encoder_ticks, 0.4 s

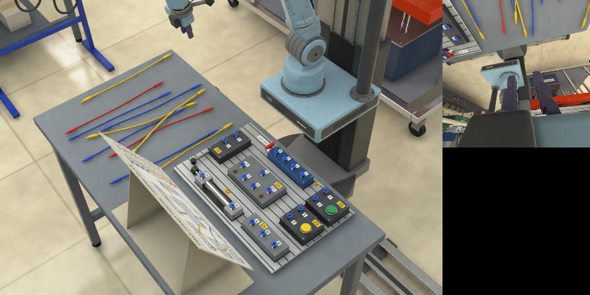R joints 7 12 -12 92 -34 105 -52, 448 -131 313, -18 0 -98, 0 -100 0, 26. Torso joints 455. Base. Camera 1206 1144 1398, -37 -56 -74, -80 60 -5
2132,2179,1912,3089,1661,3243,1453,26,455,0,0,2048

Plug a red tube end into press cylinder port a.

2189,2327,1890,2984,1582,3341,1325,26,455,0,0,2048
